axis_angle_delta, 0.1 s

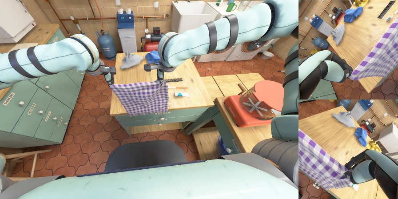R 410 -94 1063, -24 1 -97, 97 -4 -25, 0, tips 9 41 101, 18 45 104, 2 47 106. L 412 135 1065, -25 2 -97, -97 8 25, 0, tips 12 -49 98, 17 -36 101, 3 -43 104. Base. Head -6 54. Camera 98 -7 1422, 53 -6 -85, -10 -100 1

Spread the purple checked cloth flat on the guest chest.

right position: 2.1 0.1 -1.2; rotation: 0.14 -0.99 0.00 2.0; thumb: 0.6 1.5 -0.8; index: -0.2 -1.3 -0.6; middle: 0.2 -0.9 -0.5
left position: 2.2 0.0 -1.3; rotation: -0.11 -0.96 0.25 2.0; thumb: 0.4 -1.0 -0.6; index: -0.1 0.8 -0.4; middle: 0.1 0.6 -0.3
base: 0.0 0.0 0.0
